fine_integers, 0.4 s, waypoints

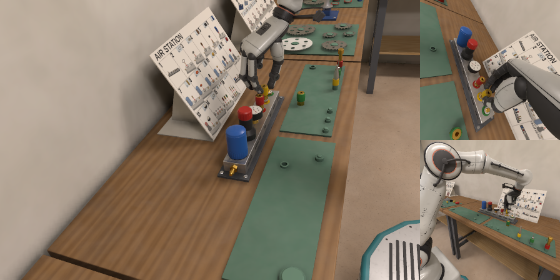R 664 -122 92, 0 0 -100, 73 68 0, 20, tips 21 45 176, 34 86 178, 9 86 178, -14 57 93, -30 55 85. Base. Camera 396 801 598, 38 -72 -58, -92 -37 -13
66433,-12180,9246,12546,28742,-4,2024,2093,4458,17644,3355,8624,17805,904,8600,17765,-1388,5684,9344,-3006,5529,8487,0,0,0

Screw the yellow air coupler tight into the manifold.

66396,-12110,9197,18533,25344,-147,101,2428,7199,16705,3137,7476,17357,805,7430,17218,-1382,5731,8736,-2910,5637,7887,-17,-18,1
